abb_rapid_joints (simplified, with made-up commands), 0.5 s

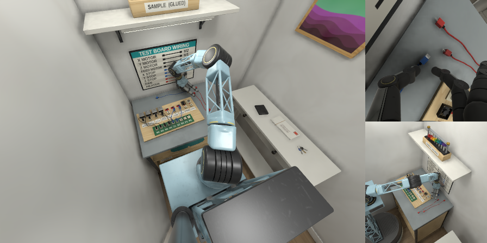R joints 29 70 40 73 113 -67 -1, 844 -192 33, -9 -35 -93, -84 -48 26, 26, tips 0 -26 176, 30 124 157, 0 23 178, -30 124 157. Torso joints 613. Base. Camera 4 178 900, 50 -20 -84, -37 -93 0
MoveAbsJ [28.6,70.1,39.9,73.3,113.0,-67.3,-1.4], v10, fine, tool0;
g_MoveTo 25.9;
Set_thumb [0.0,-25.8,175.9];
Set_index [30.3,124.3,157.4];
Set_middle [0.0,23.4,177.9];
Set_ring [-30.3,124.3,157.1];
Set_torso [612.8];
Set_base [0.0,0.0,0.0];

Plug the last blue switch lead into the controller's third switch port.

MoveAbsJ [29.9,70.2,39.6,72.7,112.8,-67.1,-3.2], v60, fine, tool0;
g_MoveTo 27.0;
Set_thumb [0.0,-26.9,176.5];
Set_index [30.3,123.9,157.7];
Set_middle [0.0,23.5,177.9];
Set_ring [-30.3,124.4,157.2];
Set_base [0.1,-0.1,0.0];
